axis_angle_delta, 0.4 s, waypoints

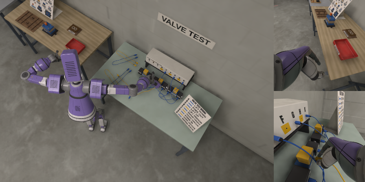R 312 -758 114, 43 -12 -90, -53 -84 -14, 0, tips 11 38 123, 15 61 125, 7 45 63, -10 43 55. L 420 300 243, 30 -54 -79, -38 -82 42, 13, tips 15 -27 124, 15 -67 125, 7 -43 74, -10 -40 66. Base. Camera -732 -589 2198, 41 2 -91, 11 -99 2

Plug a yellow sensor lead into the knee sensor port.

right position: -1.3 2.2 0.4; rotation: 0.00 0.16 0.99 1.5; thumb: 0.7 2.2 -0.8; index: 0.5 -2.4 -1.0; middle: 0.0 0.0 0.0; ring: 0.0 0.0 0.0
left position: 0.0 0.0 0.0; thumb: 0.0 0.0 0.0; index: 0.0 0.0 0.0; middle: 0.0 -0.1 0.0; ring: 0.0 0.0 0.0
base: 0.0 0.0 0.0
